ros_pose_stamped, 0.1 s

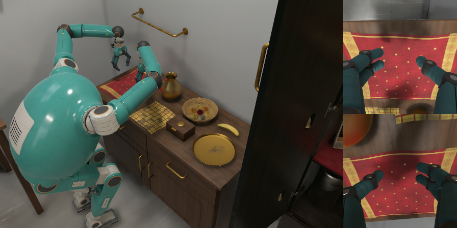R 532 155 96, -1 0 -100, -99 -12 1, 55, tips 0 -37 145, 12 35 146, -12 35 146. L 496 385 98, 0 0 -100, 99 12 0, 55, tips 0 37 146, 12 -36 147, -12 -36 147. Base. Camera -191 -1200 1213, 41 62 -67, 83 -56 -1
right_pose: {position: {x: 0.5317, y: 0.1554, z: 0.0957}, orientation: {x: 0.747, y: -0.665, z: -0.002, w: 0.004}}
right_gripper: {position: 0.0554}
right_thumb: {thumb_x: 0.0000, thumb_y: -0.0370, thumb_z: 0.1451}
right_index: {index_x: 0.0115, index_y: 0.0355, index_z: 0.1461}
right_middle: {middle_x: -0.0115, middle_y: 0.0355, middle_z: 0.1461}
left_pose: {position: {x: 0.4958, y: 0.3855, z: 0.0976}, orientation: {x: -0.664, y: -0.748, z: 0.001, w: 0.000}}
left_gripper: {position: 0.0555}
left_thumb: {thumb_x: 0.0000, thumb_y: 0.0370, thumb_z: 0.1455}
left_index: {index_x: 0.0115, index_y: -0.0356, index_z: 0.1465}
left_middle: {middle_x: -0.0115, middle_y: -0.0356, middle_z: 0.1465}
base: {forward: 0.0000, left: 0.0000, turn_left: 0.000}

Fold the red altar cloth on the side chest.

right_pose: {position: {x: 0.5330, y: 0.1587, z: 0.0915}, orientation: {x: 0.755, y: -0.656, z: 0.002, w: 0.002}}
right_gripper: {position: 0.0557}
right_thumb: {thumb_x: 0.0000, thumb_y: -0.0372, thumb_z: 0.1451}
right_index: {index_x: 0.0115, index_y: 0.0357, index_z: 0.1461}
right_middle: {middle_x: -0.0115, middle_y: 0.0357, middle_z: 0.1461}
left_pose: {position: {x: 0.4968, y: 0.3878, z: 0.0930}, orientation: {x: -0.656, y: -0.755, z: 0.001, w: 0.000}}
left_gripper: {position: 0.0558}
left_thumb: {thumb_x: 0.0000, thumb_y: 0.0366, thumb_z: 0.1457}
left_index: {index_x: 0.0115, index_y: -0.0355, index_z: 0.1465}
left_middle: {middle_x: -0.0115, middle_y: -0.0355, middle_z: 0.1465}
